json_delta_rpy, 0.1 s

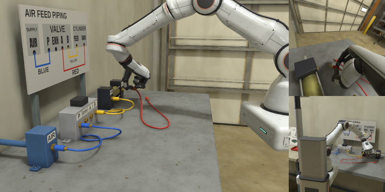R 609 -427 914, 15 -30 -94, -89 -45 0, 0, tips 25 53 154, 27 82 156, 9 64 89, -14 60 80, -31 60 72. Camera 588 891 1232, -2 -97 -26, -100 2 1

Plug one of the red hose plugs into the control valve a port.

{"arm": {"position": {"x": 7.1, "y": 24.5, "z": 3.3}, "rotation": {"roll": 1.0, "pitch": 0.4, "yaw": 2.8}}}
